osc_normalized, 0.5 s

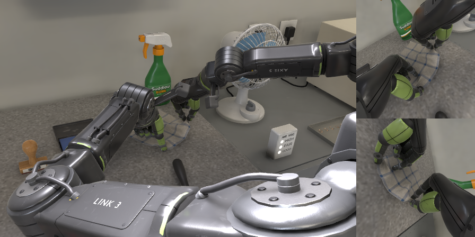R 648 -22 38, 24 -23 -94, 67 74 -1, 0, tips 13 40 125, 16 53 126, 6 45 64, -11 42 57, -22 42 52. L 597 75 15, -9 -32 -94, -98 21 2, 16, tips 15 -25 125, 15 -69 126, 7 -43 74, -10 -40 66, -21 -39 59. Camera -58 380 531, 75 -40 -52, -45 -89 4

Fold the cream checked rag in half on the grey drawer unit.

[0.000, 0.001, 0.000, 0.000, 0.000, 0.000, 1.00, 0.000, 0.000, 0.000, 0.000, 0.000, 0.000, 0.000, 0.000, 0.000, 0.000, 0.000, 0.000, 0.000, 0.000, 0.000, 0.044, -0.008, -0.004, 0.000, 0.000, 0.000, 0.91, 0.001, -0.042, 0.001, 0.001, 0.060, -0.003, 0.000, 0.000, 0.000, 0.000, 0.000, 0.000, 0.000, 0.000, 0.000]
